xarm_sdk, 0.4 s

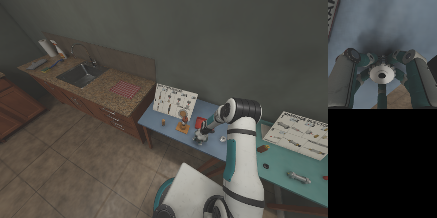R 511 173 24, 0 0 -100, -99 17 0, 42, tips 0 -28 146, 26 -8 145, 17 24 146, -18 24 146, -29 -9 146. Base. Camera 7 229 982, 52 33 -79, 54 -84 0
arm.set_servo_cartesian([511.3, 172.5, 24.1, 179.9, -0.1, -99.7])
arm.set_gripper_position(228)
arm.move_thumb(0.0, -28.1, 145.7)
arm.move_index(26.1, -7.9, 145.3)
arm.move_middle(16.7, 23.8, 145.5)
arm.move_ring(-18.2, 24.2, 146.4)
arm.move_little(-28.5, -8.5, 146.1)
base.move(0.0, 0.0, 0.0)

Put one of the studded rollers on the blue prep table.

arm.set_servo_cartesian([510.6, 172.4, 25.1, 179.9, -0.1, -99.7])
arm.set_gripper_position(244)
arm.move_thumb(0.0, -30.4, 145.3)
arm.move_index(28.0, -8.6, 145.6)
arm.move_middle(17.9, 25.2, 145.7)
arm.move_ring(-19.5, 25.6, 146.4)
arm.move_little(-30.5, -9.1, 146.2)
